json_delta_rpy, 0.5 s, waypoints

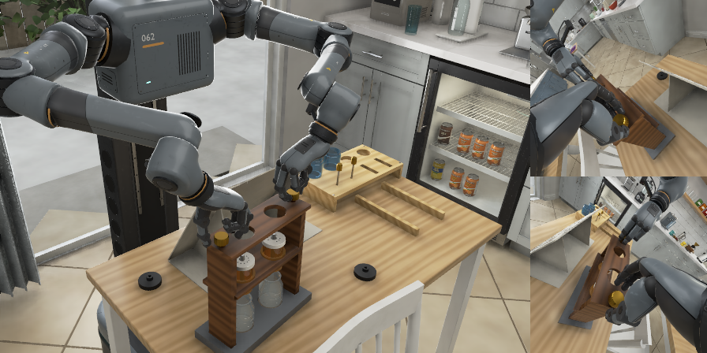R 586 -197 308, 0 0 -100, 9 100 0, 48, tips 17 15 124, 26 79 124, 6 79 125, -13 40 66. L 554 26 305, 0 0 -100, 11 99 0, 21, tips 17 -27 124, 25 -63 124, 6 -64 124, -14 -43 56. Base. Camera 1259 -703 937, -64 58 -51, 66 75 3

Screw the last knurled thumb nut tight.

{"right": {"position": {"x": -0.2, "y": -2.1, "z": -0.8}, "rotation": {"roll": 0.3, "pitch": 0.1, "yaw": 35.7}, "thumb": {"thumb_x": 0.1, "thumb_y": 0.1, "thumb_z": 0.0}, "index": {"index_x": -0.1, "index_y": -0.7, "index_z": 0.0}, "middle": {"middle_x": 0.0, "middle_y": 0.1, "middle_z": 0.0}, "ring": {"ring_x": -0.2, "ring_y": -0.2, "ring_z": -0.3}}, "left": {"position": {"x": 0.3, "y": 0.2, "z": -0.1}, "grip": 0.06, "thumb": {"thumb_x": 2.7, "thumb_y": -25.1, "thumb_z": -8.0}, "index": {"index_x": -1.0, "index_y": 13.1, "index_z": -4.3}, "middle": {"middle_x": 0.0, "middle_y": 13.1, "middle_z": -5.4}, "ring": {"ring_x": 0.2, "ring_y": -0.1, "ring_z": 0.0}}}
